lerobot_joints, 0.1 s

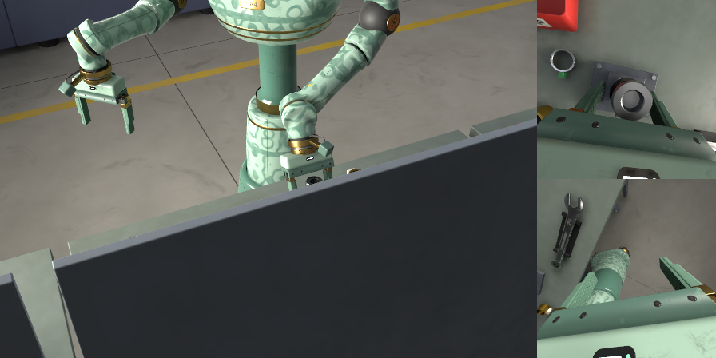R joints 8 1 5 91 42 -122 37, 379 -276 1091, 0 0 -100, 0 -100 0, 110. L joints -3 7 -30 71 -3 -71 105, 313 209 941, 30 29 -91, 70 -72 0, 73. Torso joints 708. Base. Camera 1418 590 1927, -72 -32 -62, -38 92 -4
{"right_j1.pos": 7.7, "right_j2.pos": 0.8, "right_j3.pos": 5.3, "right_j4.pos": 90.9, "right_j5.pos": 42.3, "right_j6.pos": -122.3, "right_j7.pos": 36.9, "right_grip.pos": 100, "left_j1.pos": -2.9, "left_j2.pos": 6.9, "left_j3.pos": -30.1, "left_j4.pos": 70.9, "left_j5.pos": -3.4, "left_j6.pos": -70.6, "left_j7.pos": 105.2, "left_grip.pos": 66, "t1.pos": 708.3, "forward.pos": 0.0, "left.pos": 0.0, "turn_left.pos": 0.0}

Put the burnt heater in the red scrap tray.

{"right_j1.pos": 7.8, "right_j2.pos": 0.9, "right_j3.pos": 5.3, "right_j4.pos": 90.8, "right_j5.pos": 42.4, "right_j6.pos": -122.2, "right_j7.pos": 36.9, "right_grip.pos": 100, "left_j1.pos": -2.8, "left_j2.pos": 6.9, "left_j3.pos": -30.1, "left_j4.pos": 70.8, "left_j5.pos": -3.3, "left_j6.pos": -70.5, "left_j7.pos": 105.2, "left_grip.pos": 36, "t1.pos": 708.4, "forward.pos": 0.1, "left.pos": 0.1, "turn_left.pos": 0.0}
